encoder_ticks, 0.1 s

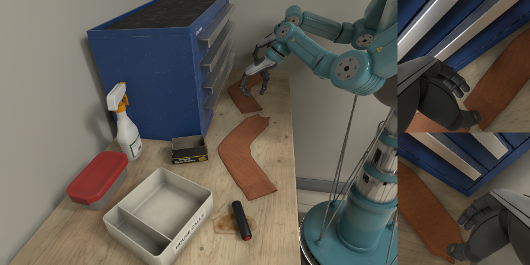R joints 8 18 0 106 6 -77 22, 465 -333 67, 0 0 -100, 96 -30 0, 37, tips 15 21 125, 21 73 125, 4 73 125. L joints 39 -6 -59 76 -6 -88 70, 480 -38 67, 0 0 -100, -98 -22 0, 37, tips 15 -21 124, 21 -73 125, 4 -73 125. Torso joints 467. Base. Camera 412 842 512, 27 -78 -57, -96 -26 -9
2140,2254,2043,3258,2112,1172,2298,37,15,21,125,21,73,125,4,73,125,2493,1984,1377,2913,1980,1046,2842,37,15,-21,124,21,-73,125,4,-73,125,467,0,0,2048

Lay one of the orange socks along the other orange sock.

2138,2252,2041,3252,2109,1180,2299,37,15,21,124,21,72,126,4,73,125,2491,1984,1376,2908,1978,1052,2844,37,15,-21,124,21,-73,125,4,-73,125,467,0,0,2048
